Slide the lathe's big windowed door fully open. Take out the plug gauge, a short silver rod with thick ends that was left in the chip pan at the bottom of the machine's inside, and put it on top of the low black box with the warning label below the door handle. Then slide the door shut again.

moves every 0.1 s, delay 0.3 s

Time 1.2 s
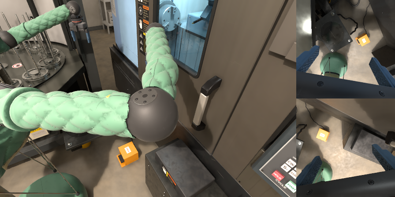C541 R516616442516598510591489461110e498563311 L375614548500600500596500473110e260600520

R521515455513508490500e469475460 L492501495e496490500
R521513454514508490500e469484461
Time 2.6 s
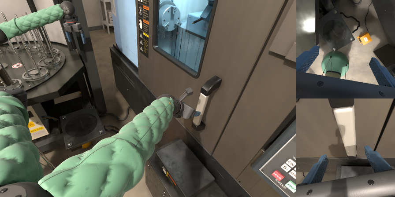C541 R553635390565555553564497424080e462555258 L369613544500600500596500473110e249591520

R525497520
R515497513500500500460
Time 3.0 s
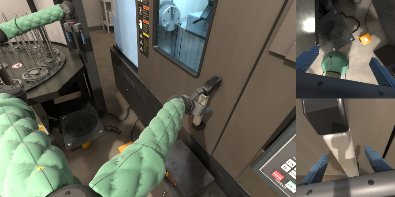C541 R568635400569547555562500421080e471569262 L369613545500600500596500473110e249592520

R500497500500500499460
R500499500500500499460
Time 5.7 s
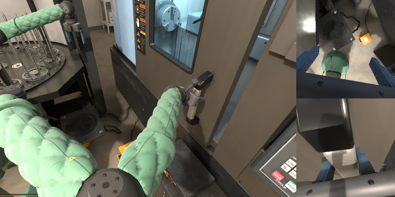C541 R564634416572547552558500419042e481574272 L368613544500600500596500473110e248592520

R465499553
R465499554 L499498498
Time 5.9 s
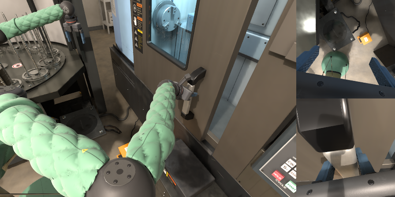C541 R558634426572547551558500419042e485576278 L368613545500600500596500473110e248592520

R464499555 L498498499
R463498556
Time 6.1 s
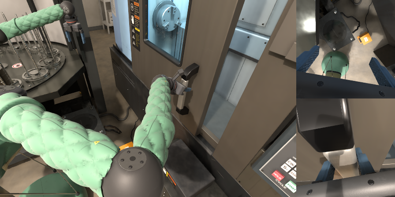C541 R552635436572547551558500419042e490579285 L368613545500600500596500473110e248592520

R463498557
R462498558 L498499500
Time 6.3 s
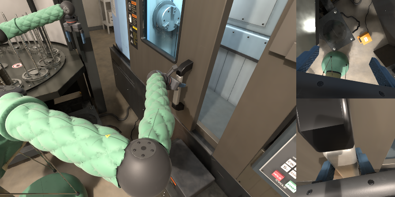C541 R547635446572547551558500419042e494583293 L369613544500600500596500473110e248591520

R462498558
R462498558
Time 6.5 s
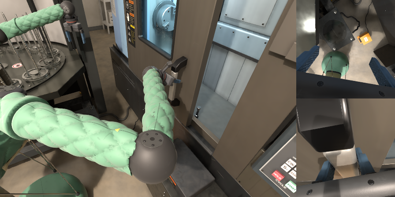C541 R541635456572547551558500419042e499586302 L369613544500600500596500473110e248591520

R462498557
R462498556
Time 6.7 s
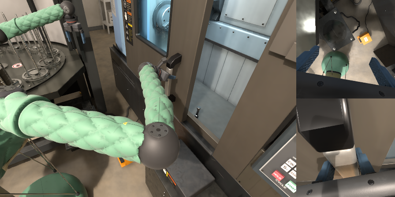C541 R535635467572547551558500419042e502591312 L369613544500600500596500473110e248592520

R463498555e506519560
R463498555e503517561 L498498498
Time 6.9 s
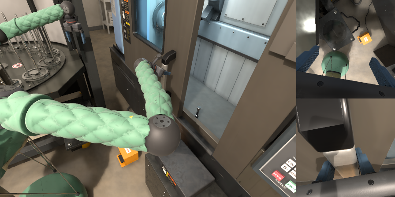C541 R529635478572547551558500419042e505595323 L369613545500600500596500473110e248591520

R463498555e500518562
R463498554e497517561
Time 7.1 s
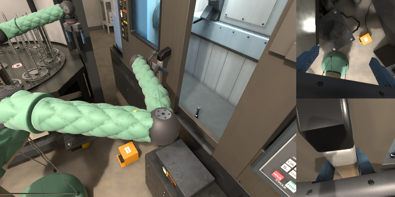C541 R522635490572547552558500419042e507600335 L369613545500600500596500473110e248591520

R463498554e495515558
R463498555e492515559
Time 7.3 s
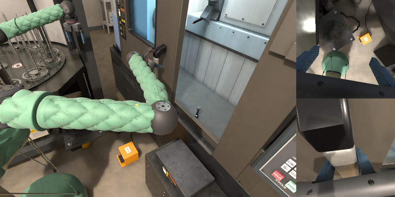C541 R516635500572547552558500419042e508603347 L369613544500600500596500473110e248591520

R462498555e489514560
R462498555e486512560
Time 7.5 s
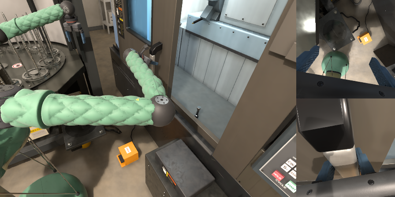C541 R511635511572547551558500419042e508607359 L369613544500600500596500473110e248591520

R462498555 L499499499
R462498554
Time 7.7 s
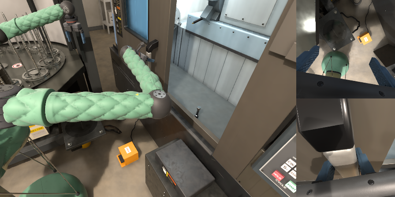C541 R505635521572547552558500419042e506609371 L369613544500600500596500473110e248591520

R463498554
R463498553e477507554
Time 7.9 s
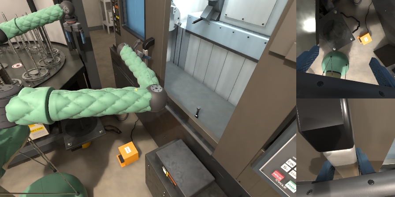C541 R498635532572547552559500419042e504611383 L368613544500600500596500473110e248591520

R463498553e474506554
R463498553e472506552
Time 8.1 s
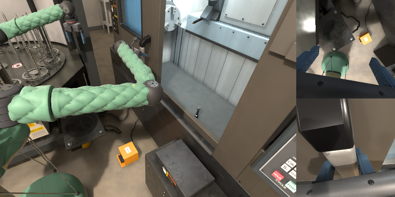C541 R492635543572547552559500419042e500614395 L369613544500600500596500473110e248591520

R465498549e471505549
R467498544e472502544 L498499500
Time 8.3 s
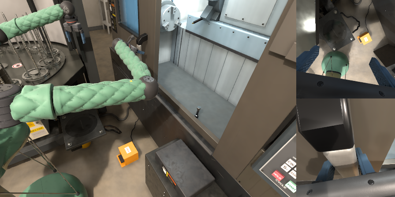C541 R486635554572547552559500419042e496615406 L369613544500600500596500473110e249591520

R471498537
R475498530
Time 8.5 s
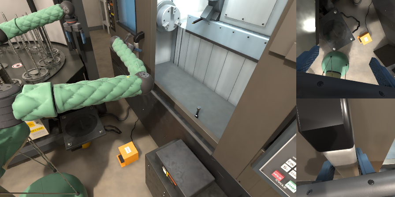C541 R480635565572547552559500419042e490616417 L369613544500600500596500473110e249591520

R478498523
R481498518
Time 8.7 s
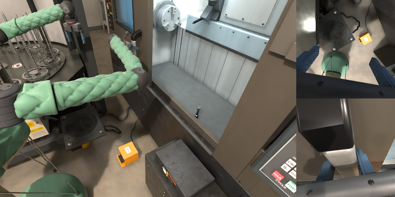C541 R475635574572547552559500419042e484615427 L368613545500600500596500473110e249591520

R484498514
R485498511 L498498499
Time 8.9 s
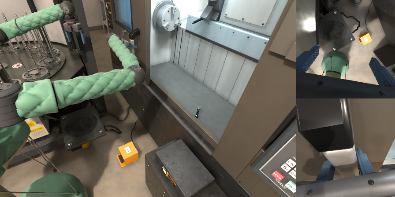C541 R471635581572547552559500419042e480616433 L368613545500600500596500473110e249591520

R487498509
R487498508
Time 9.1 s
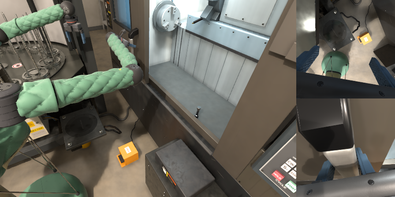C541 R469635584572547552559500419042e476616437 L369613544500600500596500473110e249591520

R488498508 L498499500
R488498507
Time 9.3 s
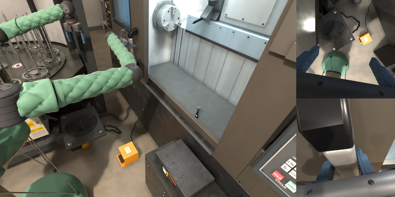C541 R468635586572547552559500419042e475616439 L369613544500600500596500473110e249591520

R489498506
R489498505
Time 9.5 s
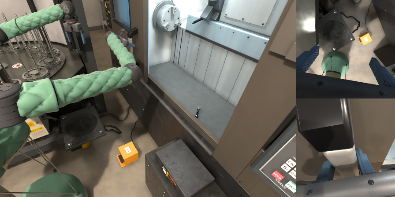C541 R468635587572547552559500419042e474616440 L369613544500600500596500473110e249591520

R489498505
R489498504 L498498499
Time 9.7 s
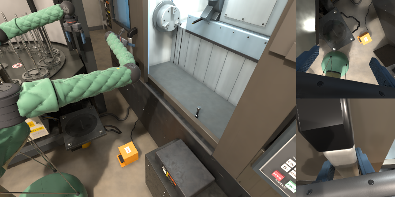C541 R467635588572547552559500419042e473616441 L369613544500600500596500473110e249591520

R489498504
R489498504e494500506
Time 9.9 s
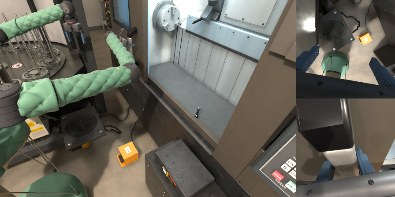C541 R467635589572547552559500419042e472616442 L369613544500600500596500473110e249591520

R490498504
hold
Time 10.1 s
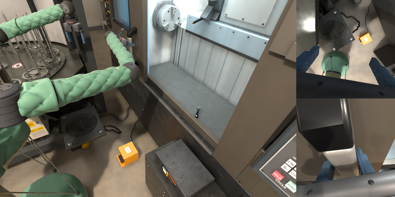C541 R466635589571547552559500419042e471616442 L369613544500600500596500473110e249591520

hold
hold
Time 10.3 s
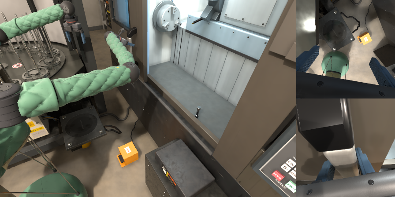C541 R466635590571547552559500419042e471616443 L369613544500600500596500473110e249591520

R493498501500496500538
R495498500
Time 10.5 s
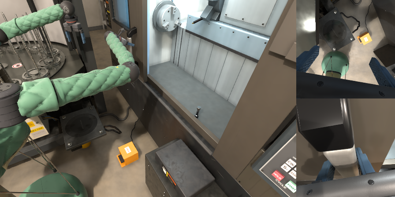C541 R466635590571547552559500419042e471615443 L368613544500600500596500473110e249591520

R496498499
R496498498
R496498493
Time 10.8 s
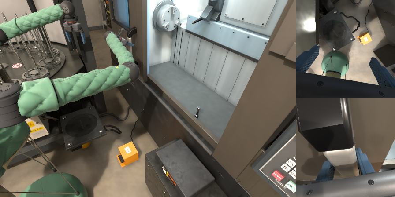C541 R466635590571547552559500419042e471615443 L368613544500600500596500473110e249591520

R491499486
R480500476500500501500
